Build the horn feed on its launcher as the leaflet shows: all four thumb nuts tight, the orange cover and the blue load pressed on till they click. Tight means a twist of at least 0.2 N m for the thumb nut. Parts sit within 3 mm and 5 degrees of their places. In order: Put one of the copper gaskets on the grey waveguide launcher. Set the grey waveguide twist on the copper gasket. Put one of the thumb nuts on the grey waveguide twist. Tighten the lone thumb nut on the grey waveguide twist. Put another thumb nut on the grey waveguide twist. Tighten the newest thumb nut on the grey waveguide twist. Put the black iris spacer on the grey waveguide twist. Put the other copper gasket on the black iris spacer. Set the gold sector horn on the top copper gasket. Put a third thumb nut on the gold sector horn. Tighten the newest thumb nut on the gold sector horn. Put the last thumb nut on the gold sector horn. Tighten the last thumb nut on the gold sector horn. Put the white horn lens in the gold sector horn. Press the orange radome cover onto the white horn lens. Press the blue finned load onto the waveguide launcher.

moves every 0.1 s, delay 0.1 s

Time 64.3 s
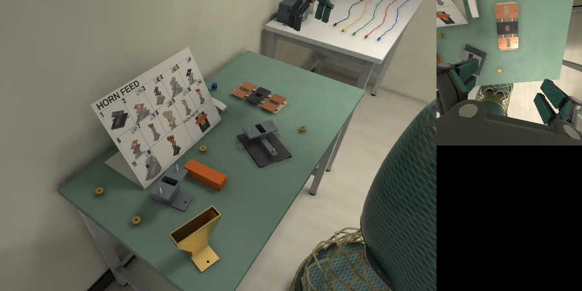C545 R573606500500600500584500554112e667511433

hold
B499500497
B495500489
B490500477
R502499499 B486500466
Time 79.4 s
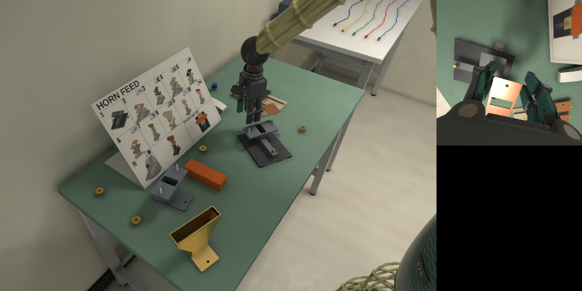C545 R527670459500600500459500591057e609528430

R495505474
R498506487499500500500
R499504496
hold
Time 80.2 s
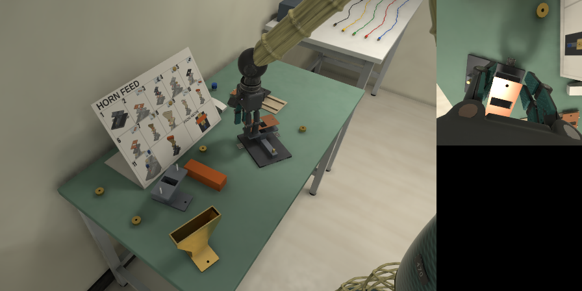C545 R526673449500600499459500591057e606528427

R500504500
R500505500
R500505500
R500505499
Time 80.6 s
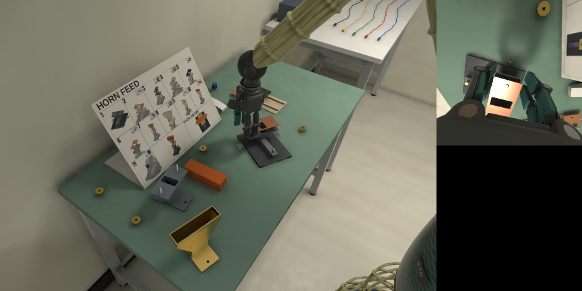C545 R525675450500600499459500591057e605528427

R500505499
R500505499
R500505500
R500505500
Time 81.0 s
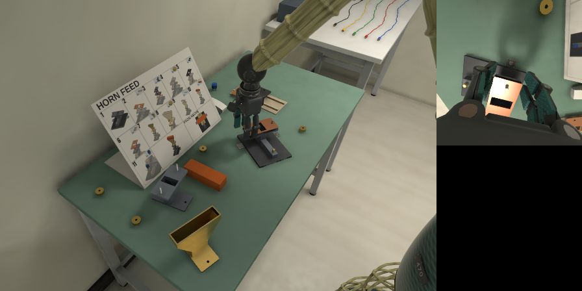C545 R525677449500600499459500591057e603529428

R501505500
R501505499
R500505500
R500500500
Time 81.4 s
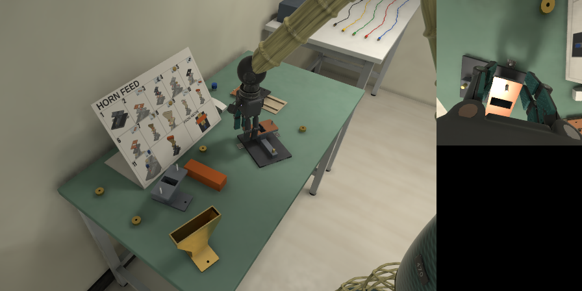C545 R526678449500600500459500591057e602530428

hold
hold
hold
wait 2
R500500500500500500514
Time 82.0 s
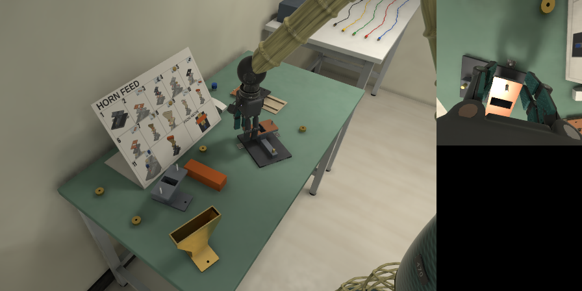C545 R526678449500600500459500591057e602530428

R500500500500500500509
hold
hold
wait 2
R496487495500499500500
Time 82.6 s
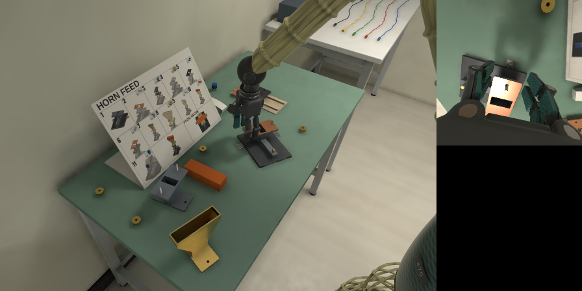C545 R526678450500600500459500591066e602530428

R489474488500496500505
R477469476500492500500
R466474466500488500500
R460482460500486500500
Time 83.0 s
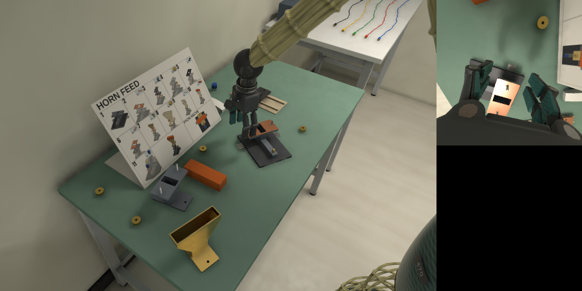C545 R519668442500600500451500587072e603527423

R458487458500485500500
R458489458500484500500
R457490458500484500500
R457490458499485500504
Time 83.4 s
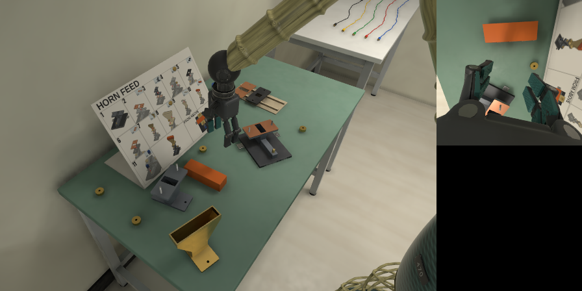C545 R500663424501600500433500574071e593530416

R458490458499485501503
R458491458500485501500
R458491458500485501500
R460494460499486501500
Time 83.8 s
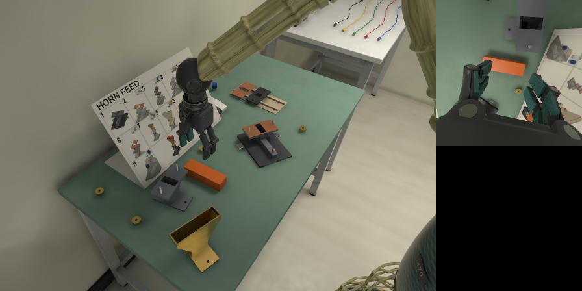C545 R482658406501600500418500557074e581535410

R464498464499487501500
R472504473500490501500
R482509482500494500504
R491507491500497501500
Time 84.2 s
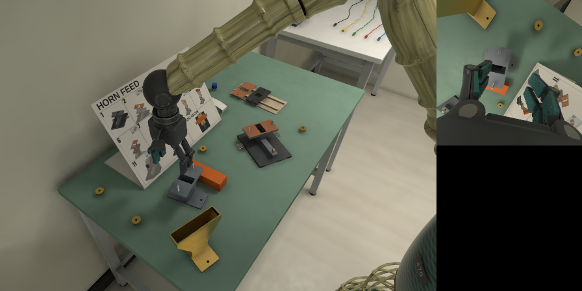C545 R468659392500600500409500542074e571541405

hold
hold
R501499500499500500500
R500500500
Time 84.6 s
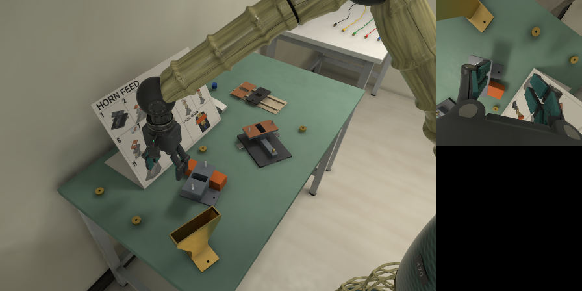C545 R467660391500600500408500540078e570541405

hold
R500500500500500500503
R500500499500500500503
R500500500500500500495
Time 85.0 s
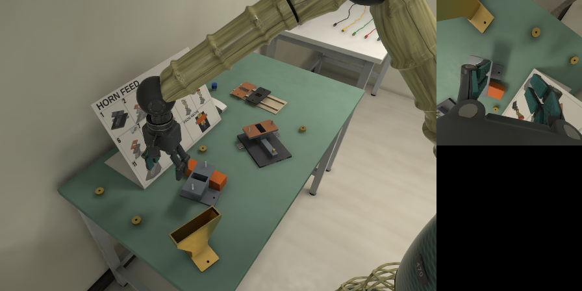C545 R467660391500600499408500540082e570542405

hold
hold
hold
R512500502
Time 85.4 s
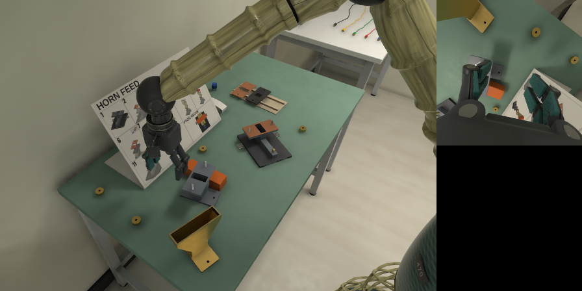C545 R467660391500600499408500540076e570542405

R526500504500499500500
R539499506500498500500
R543500507500497500500
R536500505
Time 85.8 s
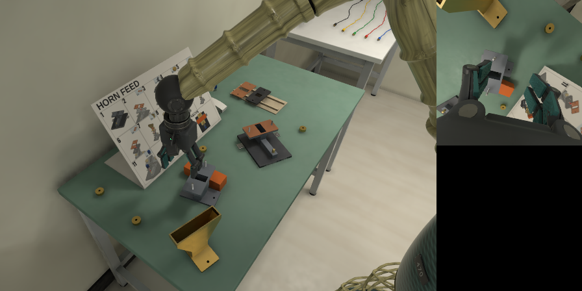C545 R481660393500600499407500538076e580535409

R526500504500498500500
R513500502
hold
hold
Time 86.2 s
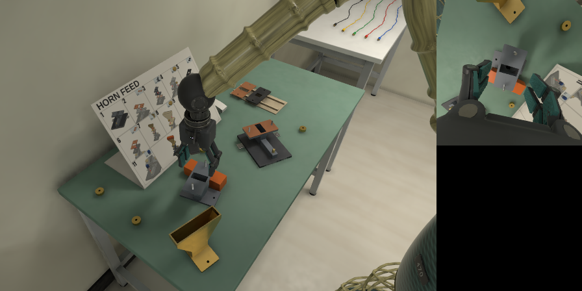C545 R488660394499600499407499536076e585532411

hold
hold
R500508499
R500516499
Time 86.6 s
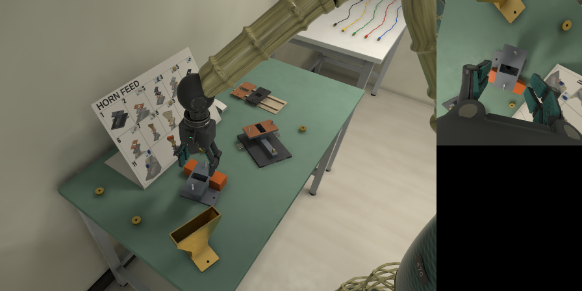C545 R488661394499600499407500536076e585532411

R500520500
R500520500
R500519500
R500517499501500500500
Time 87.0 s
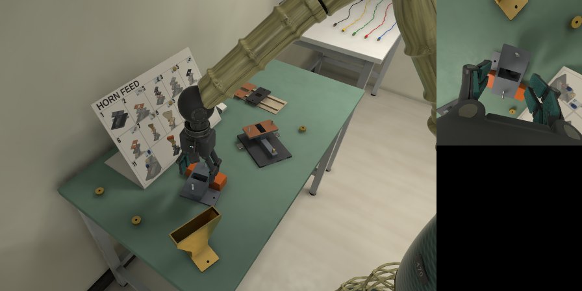C545 R488670394500600499407500536076e580536411

R500513499
R500509500500500500500
R500504500
hold
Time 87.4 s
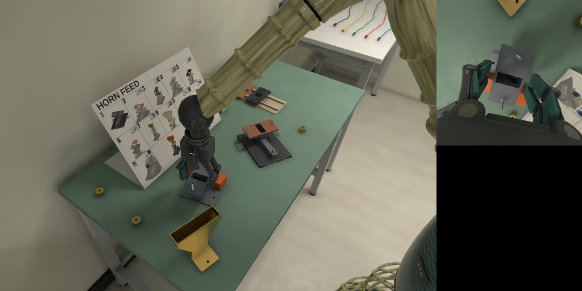C545 R488674394500600500407500536076e578537410

R500500499500500500471
hold
hold
hold
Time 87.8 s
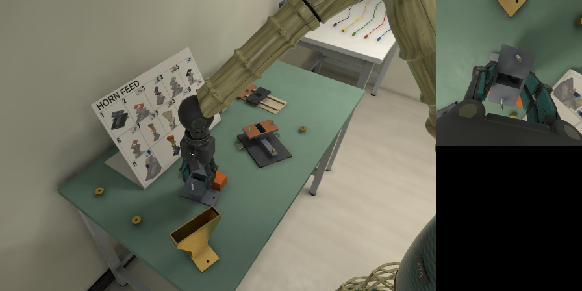C545 R488675394500600500407500536057e578537410

hold
hold
R501485500
R501468500
R501451500
